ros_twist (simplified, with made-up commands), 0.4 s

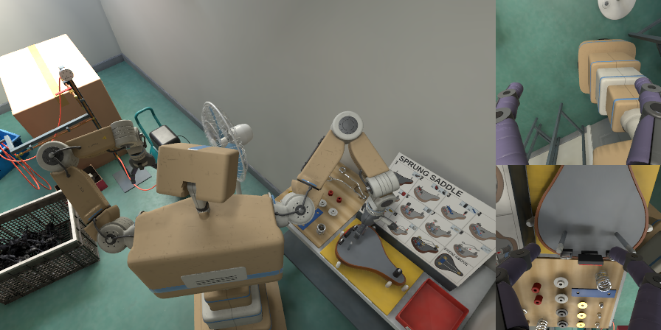R 32 -561 145, -1 -1 -100, -54 84 0, 81, tips 0 -53 146, 0 45 146. L 331 238 264, 0 0 -100, 0 -100 0, 126, tips 0 75 146, 0 -74 147. Base. Camera -441 -119 1203, 63 -3 -77, -13 -99 -7

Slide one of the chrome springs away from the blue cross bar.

right_twist: {linear: {x: 0.215, y: 0.108, z: 0.010}, angular: {x: 0.00, y: 0.00, z: 0.00}}
right_gripper: {position: 0.057}
right_thumb: {thumb_x: 0.000, thumb_y: 0.026, thumb_z: -0.018}
right_index: {index_x: 0.000, index_y: -0.022, index_z: -0.029}
left_twist: {linear: {x: 0.000, y: 0.002, z: 0.000}, angular: {x: 0.00, y: 0.00, z: 0.00}}
left_gripper: {position: 0.126}
left_thumb: {thumb_x: 0.000, thumb_y: 0.000, thumb_z: 0.000}
left_index: {index_x: 0.000, index_y: 0.000, index_z: 0.000}
cmd_vel: {linear: {x: 0.000, y: 0.000}, angular: {z: 0.000}}
